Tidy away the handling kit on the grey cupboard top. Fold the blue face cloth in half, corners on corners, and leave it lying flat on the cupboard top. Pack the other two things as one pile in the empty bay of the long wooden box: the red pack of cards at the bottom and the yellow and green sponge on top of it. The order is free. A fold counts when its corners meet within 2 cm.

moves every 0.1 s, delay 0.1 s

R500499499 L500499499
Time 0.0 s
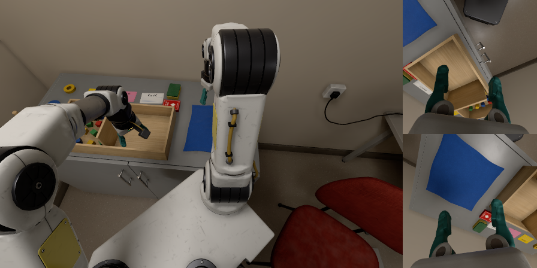C559 R512638377500600500423500436072e517546309 L444644335500600500423500436072e445553266

R495503502501498500500
R488510508501495501500
R478520517502490502500
R470528525503487504500
R463533530504484504500
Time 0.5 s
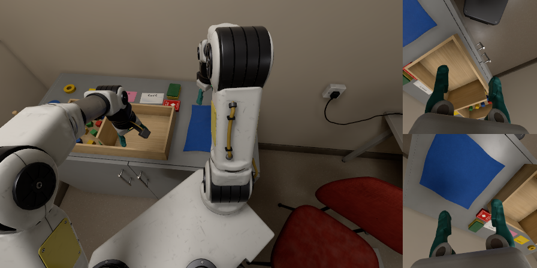C559 R506644382498600501429500430072e516548314 L444644335500600500423500436072e445553267

R460534531505483505500
R459533532505483505500
R459532532504483506500
R459531533503483506500
R458531533503483506500
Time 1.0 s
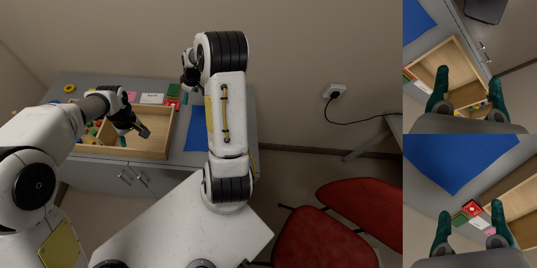C559 R488660397490599504450499413072e512560332 L444644335500600500423500436072e445553266

R458530533504484506500
R458530533504483506500
R460532532504483506500
R464535529504483506500
R473534520503486505500
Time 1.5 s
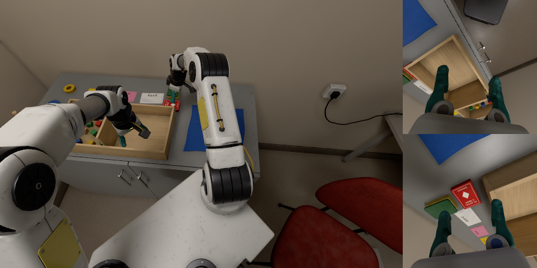C559 R468676413480598503477498403072e507582348 L444644335500600500423500436072e446553266

R485530511502489504500
R494520503502493503500
R499510500
hold
hold
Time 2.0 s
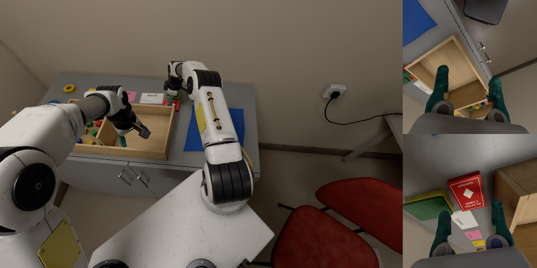C559 R463687418474597502490500401072e504599352 L444644335500600500423500436072e445553266

hold
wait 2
R500497498 L500499498
hold
hold
R500498498
